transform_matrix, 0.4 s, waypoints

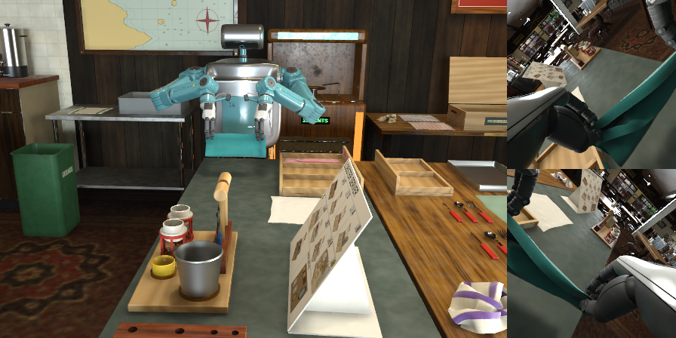R 574 -95 177, 1 1 -100, 100 6 1, 1, tips 16 39 123, 22 54 125, 4 55 124. L 574 106 177, 0 0 -100, -100 5 0, 0, tips 16 -40 123, 21 -55 125, 4 -55 125. Base. Camera 2456 187 601, -96 -5 -28, -6 100 1
right matrix: -0.058 0.998 0.005 0.574 0.998 0.058 0.005 -0.095 0.005 0.006 -1.000 0.177; gripper: 0.001; thumb: 0.016 0.039 0.123; index: 0.022 0.054 0.125; middle: 0.004 0.055 0.124
left matrix: -0.046 -0.999 -0.001 0.574 -0.999 0.046 0.003 0.106 -0.003 0.001 -1.000 0.177; gripper: 0.000; thumb: 0.016 -0.040 0.123; index: 0.021 -0.055 0.125; middle: 0.004 -0.055 0.125
base: 0.000 0.000 0.000

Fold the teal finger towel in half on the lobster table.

right matrix: -0.058 0.998 0.006 0.574 0.998 0.058 0.002 -0.093 0.002 0.006 -1.000 0.177; gripper: 0.000; thumb: 0.017 0.049 0.120; index: 0.020 0.047 0.122; middle: 0.004 0.052 0.123
left matrix: -0.046 -0.999 0.000 0.574 -0.999 0.046 0.000 0.109 0.000 0.000 -1.000 0.177; thumb: 0.017 -0.050 0.120; index: 0.021 -0.048 0.122; middle: 0.004 -0.052 0.123
base: -0.002 0.090 0.002
